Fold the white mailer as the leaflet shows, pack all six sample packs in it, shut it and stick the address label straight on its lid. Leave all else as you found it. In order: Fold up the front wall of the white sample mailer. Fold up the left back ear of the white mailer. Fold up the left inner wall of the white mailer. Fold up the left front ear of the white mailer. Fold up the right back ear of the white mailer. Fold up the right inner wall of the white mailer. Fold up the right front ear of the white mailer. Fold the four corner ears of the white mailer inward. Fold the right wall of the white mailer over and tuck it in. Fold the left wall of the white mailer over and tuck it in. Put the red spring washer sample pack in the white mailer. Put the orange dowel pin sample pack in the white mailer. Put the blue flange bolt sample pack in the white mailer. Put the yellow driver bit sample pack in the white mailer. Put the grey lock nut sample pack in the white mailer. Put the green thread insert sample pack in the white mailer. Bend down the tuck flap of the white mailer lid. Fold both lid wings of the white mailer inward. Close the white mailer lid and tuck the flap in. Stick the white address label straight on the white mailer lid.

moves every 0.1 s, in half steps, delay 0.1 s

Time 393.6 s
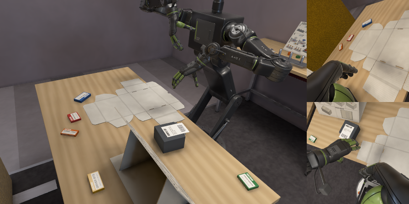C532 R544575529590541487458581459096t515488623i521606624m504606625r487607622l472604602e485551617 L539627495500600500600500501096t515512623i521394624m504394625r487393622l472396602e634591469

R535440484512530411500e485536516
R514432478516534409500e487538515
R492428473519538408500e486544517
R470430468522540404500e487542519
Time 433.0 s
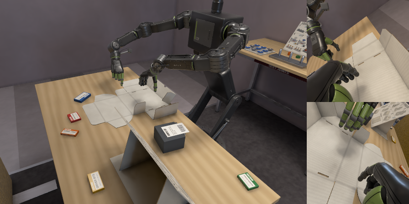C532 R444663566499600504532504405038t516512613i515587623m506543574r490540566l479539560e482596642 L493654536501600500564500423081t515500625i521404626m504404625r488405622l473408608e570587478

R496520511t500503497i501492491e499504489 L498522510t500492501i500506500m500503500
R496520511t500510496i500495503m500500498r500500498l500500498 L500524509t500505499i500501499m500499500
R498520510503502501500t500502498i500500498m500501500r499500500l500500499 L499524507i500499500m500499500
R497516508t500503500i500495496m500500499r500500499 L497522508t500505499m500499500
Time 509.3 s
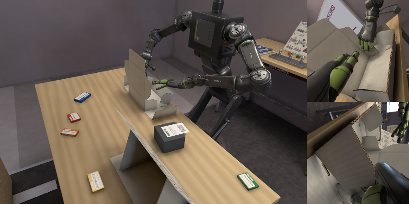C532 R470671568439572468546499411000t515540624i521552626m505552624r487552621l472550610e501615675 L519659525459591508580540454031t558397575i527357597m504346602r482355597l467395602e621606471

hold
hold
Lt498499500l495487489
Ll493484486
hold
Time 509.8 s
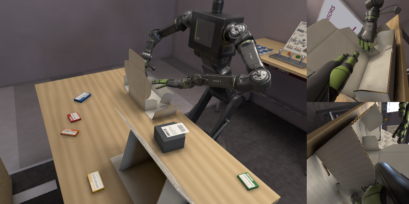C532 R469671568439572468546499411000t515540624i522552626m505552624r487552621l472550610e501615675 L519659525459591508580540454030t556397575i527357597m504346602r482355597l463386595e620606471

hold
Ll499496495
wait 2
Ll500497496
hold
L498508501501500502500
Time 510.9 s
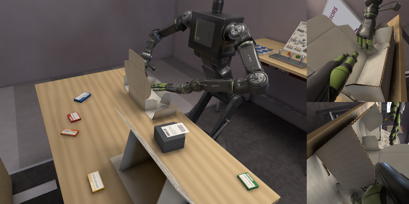C532 R469671568439572467546499411000t515540624i522552626m505552624r487552621l472550610e501615675 L517667526457590512579544456030t556396575i527357597m504346602r482355597l461381590e620610473

L501532502
L501520502
L501510502
L501506502
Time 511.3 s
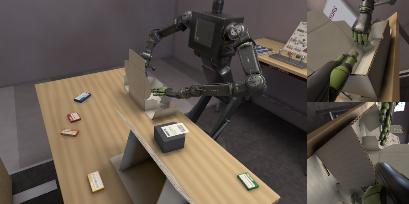C532 R469671568439572468546499411000t515540624i522552626m505552624r487552621l472550610e501615675 L517674526457589512578544456030t556396575i527357597m504346602r482355597l461381590e619615476

hold
L502502499
hold
hold
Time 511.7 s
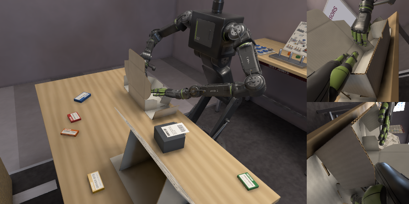C532 R469671568438572468546499411000t515540624i522552626m505552624r487552621l472550610e501615675 L517674526457589512578544456030t556396575i527357597m504346602r482355597l461381590e619615476

hold
L497502499t500499499
L491504495
L484504490
L481506487t501500500
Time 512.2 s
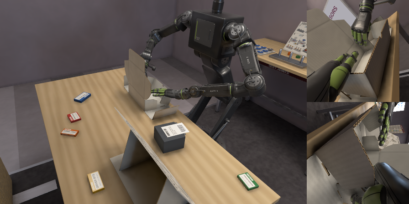C532 R469671568438572468546499411000t515540624i522552626m505552624r487552621l472550610e501615675 L515674525457589512578544456029t556396574i527357597m504346602r482355597l461381590e617614475

L479508488
L479510488t501501501
L479510488t499500501
L479510488
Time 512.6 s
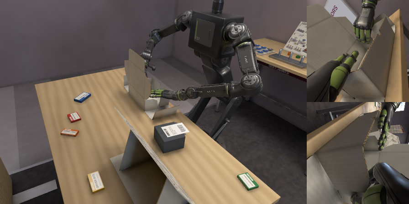C532 R469671568438572468546499411000t515540624i522552626m505552624r487552621l472550610e501615675 L510675522457589512578544456030t556396574i527357597m504346602r482355597l461381590e612613474

L482510490500500500500t501501501
Rt505519492i498487494m500493496 L494510496504500494500
L502510499508500488500
L504510500507500486500
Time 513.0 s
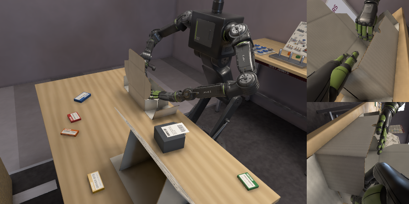C532 R469671568438572468546499411000t515540624i521552626m504552624r487552621l472550610e501615675 L508676521460591514580542457030t557397575i527357597m504346602r482355597l461380589e607609473

Ri500486494m500493497 L504510500504500489500t499500500
Ll498498497
L504508498t498499499l498498497
Rt504520492i497490496m501495497 Ll498498497
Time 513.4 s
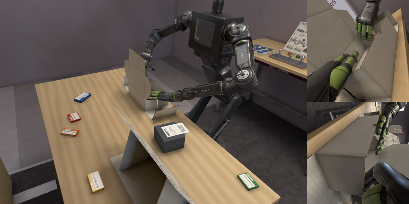C532 R469671568438572467546499411000t516539624i524551625m504552624r487552621l472550610e501615675 L508677521464592517582539457030t556396575i527357597m504346602r482355597l462378587e605607472

Lt498499500l498498497
L504510500l497498496
Ri498487495m500493497 L504514500501498497500
L504520500502498495500t501501500l498499496
L504524498l498499496
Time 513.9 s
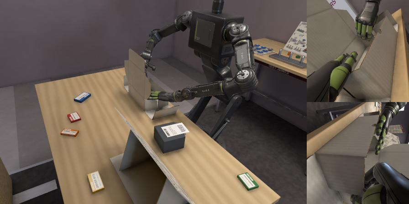C532 R469671568438572467546499411000t515540624i523552626m504552624r487552621l472550610e501615675 L509677522465592517582539458029t553395574i527357597m504346602r482355597l460377585e604607472

L505526498501500493500t503501500l498498496
L508528499t501500500l498498495
L508528499t500500501l498498495
L507528497t502501501l498499496
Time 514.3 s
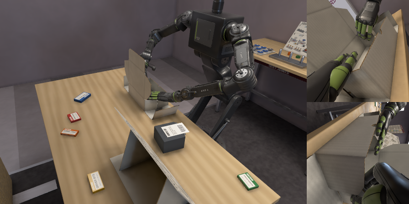C532 R469671568438572467546499411000t515539624i523552626m503552624r487552621l472550610e501615675 L509678522467592519583538458029t554395574i527357597m504346602r482355597l460374582e603605471

Ll498499496
Lt503502501l498498495
Lt503502501l499498495
Lt501501501l502505506
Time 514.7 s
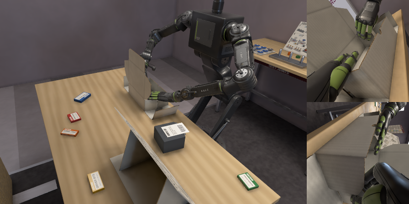C532 R469671568438572467546499411000t515539624i523552626m503552624r487552621l472550610e501615675 L509678522467593519583538459030t556396574i527357597m504346602r482355597l459373580e602605471

L507528497497500499500l505509512
L507528497
L507528497
hold
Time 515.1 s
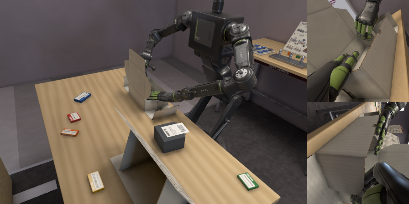C532 R469671568438572467546499411000t515539624i523552626m503552624r487552621l472550610e501615675 L508677522466592519582539458030t557397575i527357597m504346602r482355597l464378587e602605471

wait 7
Ri497487494 L509530496
hold
hold
hold
R503500501500500500500t503513495i498491496m501496497
R504498500498500501500t501503499i499498499m500499499r500499500
Rt500498500i500501500m500501500r500502500l500502500
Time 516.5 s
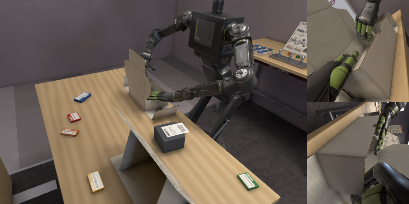C532 R470671568438571467546499411000t516538624i523552626m503552624r487552621l472550610e502615676 L508677522466592519582539458030t557397575i527357597m504346602r482355597l464378587e603605471

R504496500t500497500i500504500m499504500r500504500l500504500
R514482507499498503500t500494500i501509500m500507500r500509500l500507500
R526466513500498500500t500481500i499518500m500517501r500516500l499522500
R528452518497496488500t500472500i500528500m500528501r500528500l500525501
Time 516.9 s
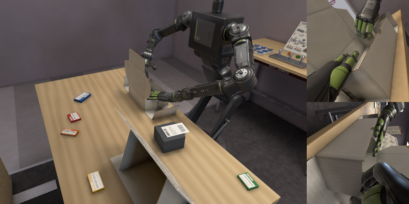C532 R473667570438571466547499412017t515530624i524562626m503561624r487562621l472560610e503614679 L509677522467592519582538458030t557397575i527357597m504346602r482355597l464380589e603605471

R524444520494492477500t500465500i499531500m501532501r500534500l500536497 L507530497
R517448519493490470500t500468498i499533498m501534500r500533500l499529494
R510454517495492469500t500479498i498522498m501524500r500522500l500522493
R506456517495492469500r500512499l501511494
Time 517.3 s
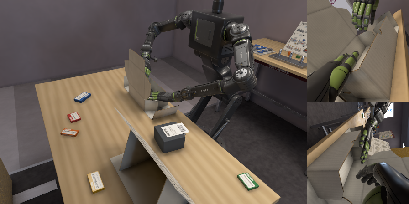C532 R478657574455579459550485415096t515491623i522602625m504602626r487602622l471598606e499600684 L509678522467592519583538458030t557397575i527357597m504346602r482355597l464380590e603605471

R502456519494492468500i499504500e506480517
R497454521493490466500e513498518
R491456528492488464500l500500501
R478454539491488460500
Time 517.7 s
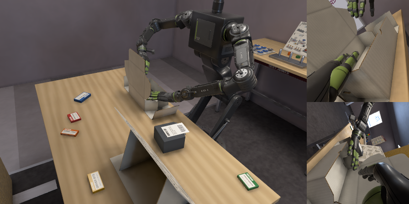C532 R478647579479585452551468420096t515488623i521604625m504606626r487607621l472605602e501597688 L509678522467592519583538459030t557397575i527357597m504346602r482355597l464380590e603605471

R468462545491486456500l500500501
R462478548489486452500
R462500548490486454500l500502499
R462524546490486454500l500501500
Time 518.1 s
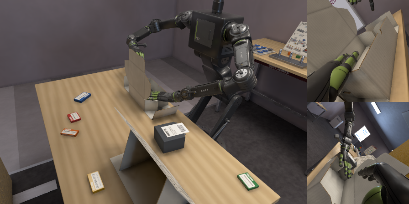C532 R472642590512582444544445429096t515488623i521604625m504606626r487607621l472604602e501600686 L509678522467592519583538459030t557397575i527357597m504346602r482355597l464380590e603605471

R470550536491488460500
R482580519494494477500e503570448
R494592505498498490500e511570451
R501580497
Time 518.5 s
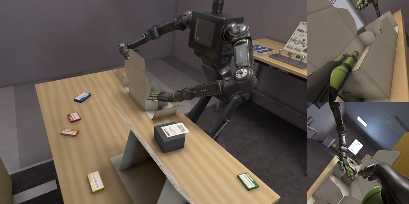C532 R469656595530574440536433435096t515488623i521604625m504606626r487607621l472604602e500613676 L509678522467592519583538459030t557397575i527357597m504346602r482355597l464380590e603605471

R502554495500500500500
R502526495
hold
hold
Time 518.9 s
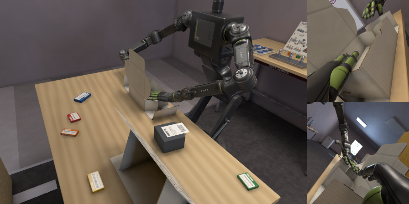C532 R469663595530574440536432436096t515488623i521604625m504606626r487607621l472604602e501617672 L509678522467592519583538459030t557397575i527357597m504346602r482355597l464380590e603605471

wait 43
L507530497499500498500
L505530498504500498500
L506528499505498498500
L506528499505498498500
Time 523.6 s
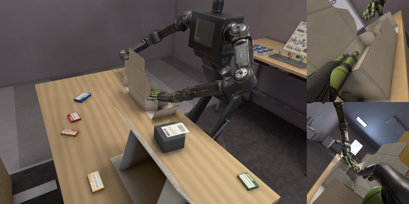C532 R469663595530574440536433435096t515488623i521604625m504606626r487607621l472604602e501617672 L508678523467592521582539459030t557397575i527357597m504346602r482355597l464380590e602605471

hold
L505528498502500499500
hold
L502500499500500500500
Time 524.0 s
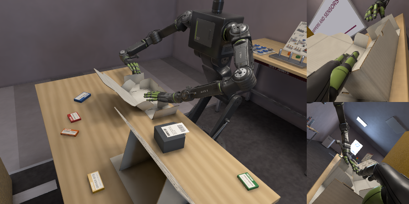C532 R469663594530574440536433435096t515488623i521604625m504606626r487607621l472604602e501617672 L508678523467591525583541461030t558397575i527357597m504346602r482355597l464382591e602605471

hold
L497502499
hold
hold
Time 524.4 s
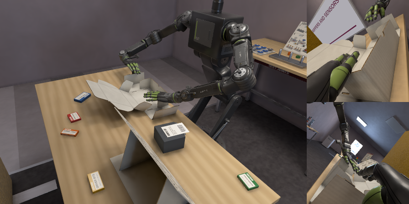C532 R469663594530574440536433435096t515488623i521604625m504606626r487607621l472604602e501616673 L508677523467591525583540461031t558397575i527357597m504346602r482355597l464382591e602604471

hold
hold
L503512501
L501530502497502499500
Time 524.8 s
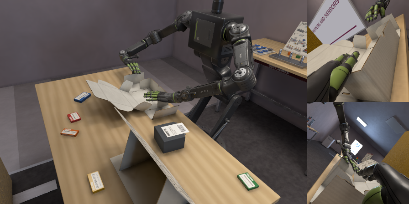C532 R469663594530574440536433435096t515488623i521604625m504606626r487607621l472604602e501616673 L508677523467591525583541461031t558397575i527357597m504346602r482355597l464382591e602605471

L501536502
L506534499495500498500
L506534499
hold
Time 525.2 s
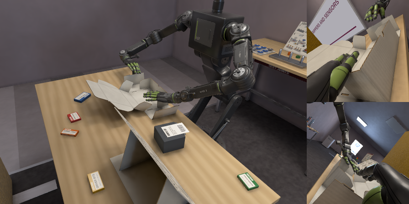C532 R469663594530574440536433435096t515488623i521604625m504606626r487607621l472604602e501617672 L508678524467591525583541461030t557397574i527357597m504346602r482355597l464382591e600604472

hold
L506536499
L506534499
L506530499
hold
L504528500
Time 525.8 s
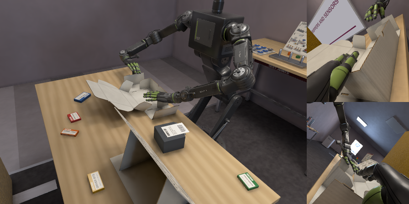C532 R469663594530574440536433435096t515488623i521604625m504606626r487607621l472604602e501617672 L508678524468591525583540461030t557397574i527357597m504346602r482355597l464382591e600604471

hold
L504526500
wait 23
R503482497508500503500t500516502i500490501m500490500r500488500l500493504
R506464493516500506500t500517502i500488501m500488500r500487500l500492504
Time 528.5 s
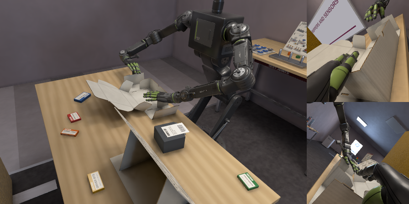C532 R469663594530574440536433435096t515488623i521604625m504606626r487606621l472604602e501616673 L508678524467591525583540461030t557397574i527357597m504346602r482355597l464382591e600604471

R507458490519500507500t500515501i500488500m500489500r500488500l500492504
R508460488519500507500t500510500i500491499m500488500r500487500l501492503
R510462482519500509500t500511500i500490500m500488500r500487500l501493503
R511462480518500510500t500512500i500489500m500488500r500488500l500490502
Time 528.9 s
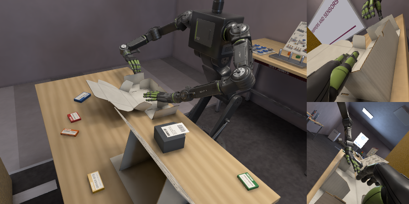C532 R470655592526584452539445426066t515508625i521587625m504589626r487588621l472593608e499609678 L508678524467591525583540461030t557397574i527357597m504346602r482355597l464382591e600604472

R512466479518500510500t500510500i500488500m500488500r500488500l500486501
R512468479518502510500t500509500i500489500m500488500r500494500
R507474486518502510500t500508498i500495499m500497499r500495500l500493499
R501482493518500510500t500502500i500497500m500496500r500497500l500498500
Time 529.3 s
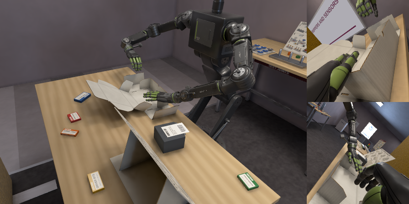C532 R472648589519591464542459419038t515521625i521573626m504574626r487575621l473578609e497603679 L508678523467591525583540461030t557397574i527357597m504346602r482355597l464382591e600604472

R496490500518500510500t500507498i500494499m500496499l500497500
R494496505517502508500t501519495i500488497m500492498
R492500510517502508500t500504500i500498500m500499500e493478503
R489500514518502510500t500492502i500505501
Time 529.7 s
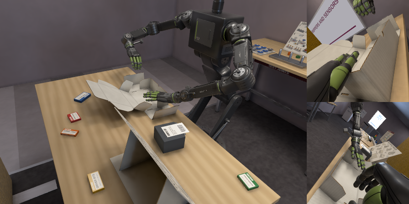C532 R471647589513596476544473415017t516534622i521564623m504568624r487572621l473574609e495600679 L508678524467591525583540461030t557397574i527357597m504346602r482355597l464382591e600604471

R487502515518502510500
R487504515518502510500
R487506515518502510500
R488508512516502510500
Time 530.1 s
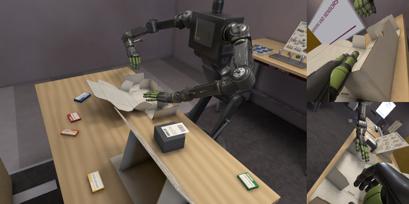C532 R468648593506599489545488411033t515523624i521571625m504571625r487572621l473574609e494597679 L508678524467591525583540461030t557397574i527357597m504346602r482355597l464382591e600604471

R493512508510502507500
R496514506
R499518503502500499500
R500516500
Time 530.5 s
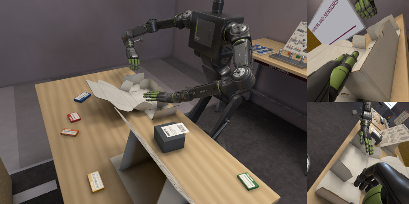C532 R466650595502600495544495410034t515522624i521571625m504571625r487572621l473574609e494597679 L508678523467591525583540461030t557397574i527357597m504346602r482355597l464382591e600604471

R501510497
hold
hold
hold
